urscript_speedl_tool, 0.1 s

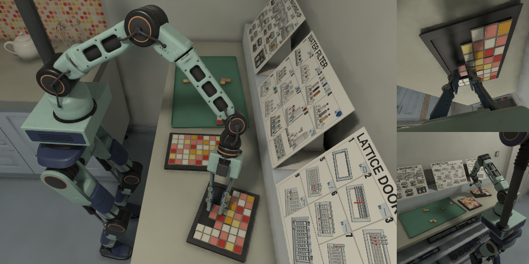R 61 791 425, -17 86 -47, 94 0 -33, 24. Base. Camera 835, 1 73 69, 100 -1 0

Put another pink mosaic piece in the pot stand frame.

speedl(in_tool([0.000, 0.000, 0.000, 0.00, 0.00, 0.00]), a=5)
rq_move(226)
set_base([0.000, 0.000, 0.00])
